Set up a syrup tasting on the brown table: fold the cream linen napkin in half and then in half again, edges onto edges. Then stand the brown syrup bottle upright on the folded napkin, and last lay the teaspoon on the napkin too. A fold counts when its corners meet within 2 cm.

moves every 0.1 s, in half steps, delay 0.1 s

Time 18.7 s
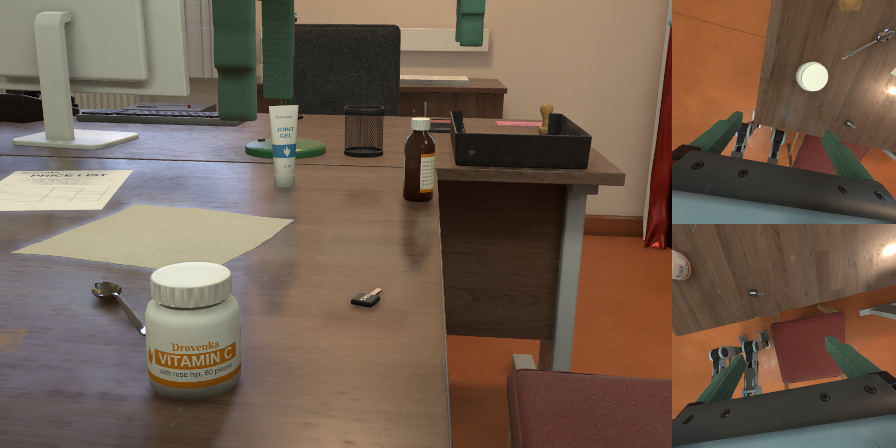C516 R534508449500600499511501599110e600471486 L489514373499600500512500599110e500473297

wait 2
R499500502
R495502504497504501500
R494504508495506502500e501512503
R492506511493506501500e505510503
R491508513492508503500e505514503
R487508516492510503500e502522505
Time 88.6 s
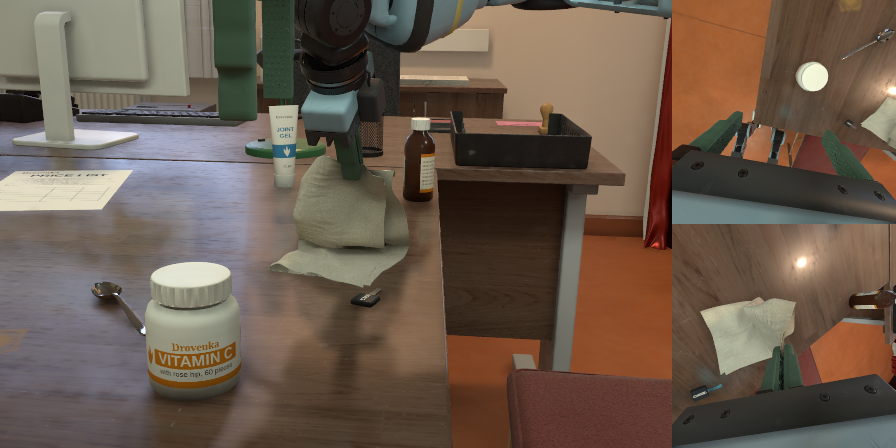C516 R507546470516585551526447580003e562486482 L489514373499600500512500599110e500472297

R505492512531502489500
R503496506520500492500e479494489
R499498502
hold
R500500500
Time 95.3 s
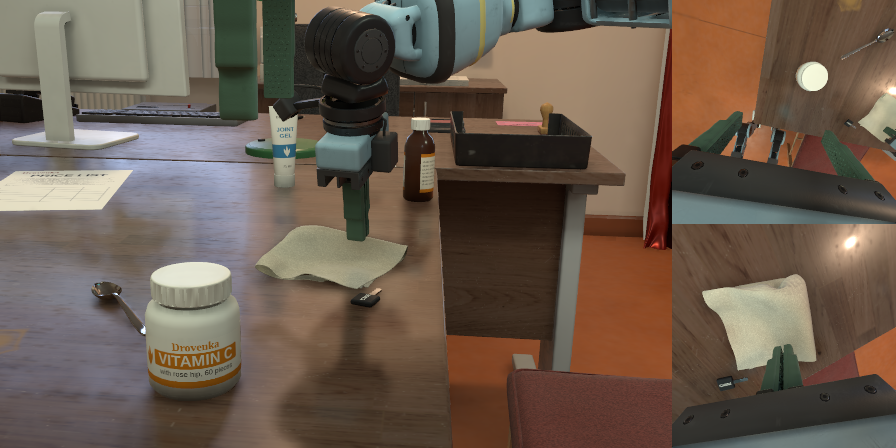C516 R509563461505598517533482593000e573492487 L489514373499600500512500599110e500472297

R529522526480500508500
R519528516492500503500
R509526509
R505518507
R503508506
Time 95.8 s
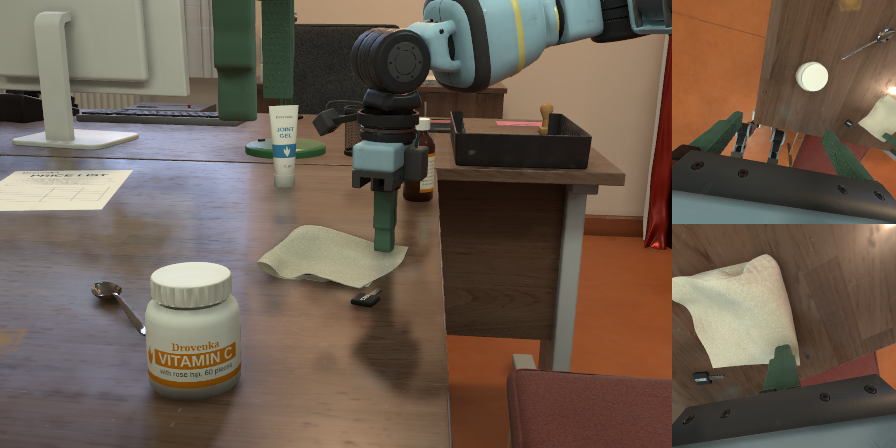C516 R516569467500600500534500594000e588495489 L489514373499600500512500599110e500472297

R503502506
R503502506
R503500506
R503492506
R502480505500500500514
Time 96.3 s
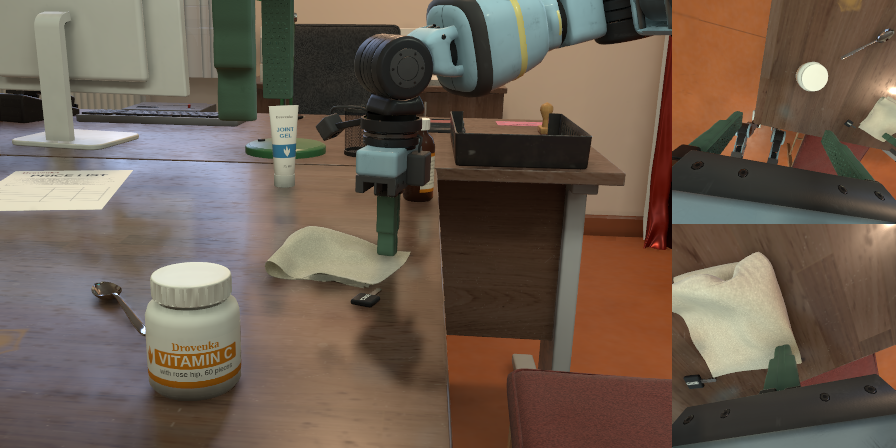C516 R517570469500600500534500594000e589495489 L489514373499600500512500599110e500472297

R496466507
R492454507500500500525
R489448508
R489450508
R494468503
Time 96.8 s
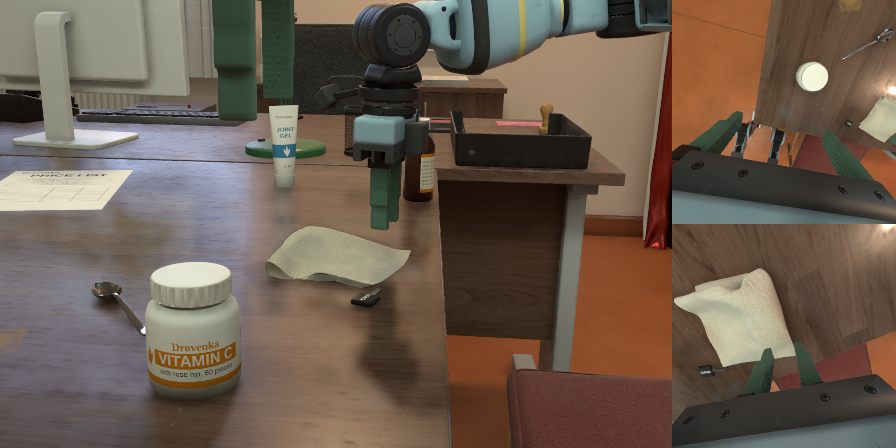C516 R516560471500600500534500594030e590494489 L489514373499600500512500599110e500472297

hold
R500500500
hold
R502500505501502503507
R510496532507510508500
R521490560512518515507
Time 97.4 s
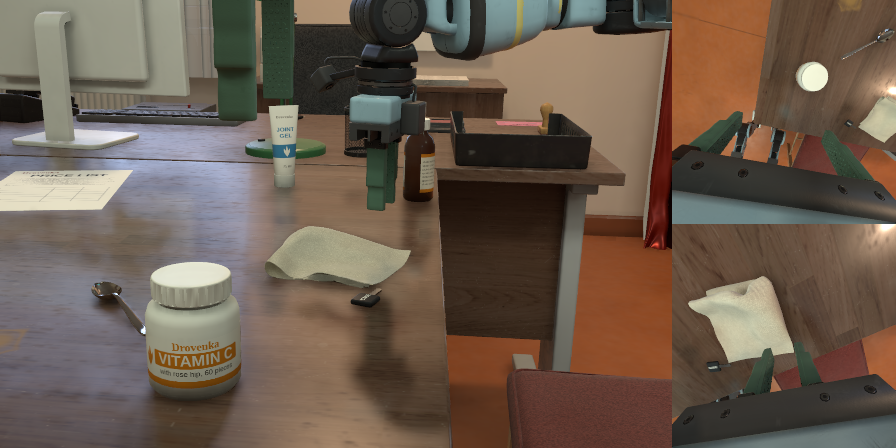C516 R515556472499600501534500594035e590494489 L489514373499600500512500599110e500472297

R527488573517522520500
R527486577518524521506
R526486576518524518500e563516492 Le499500502
R526488576518524518507
R526488576518524521500
